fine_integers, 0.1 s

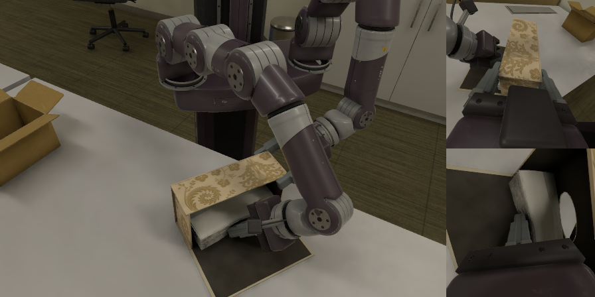R 481 -156 24, -45 -55 -71, -78 -14 61, 0. L 406 -61 115, 18 -91 -38, -98 -20 2, 80. Camera 862 -300 628, -71 20 -67, 26 97 2
48149,-15642,2350,19276,-13569,-742,0,40648,-6077,11514,16698,-13456,11049,7985

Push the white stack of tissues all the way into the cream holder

48229,-15626,3413,19200,-13518,-1034,49,40897,-6090,11471,16865,-13379,11252,6800
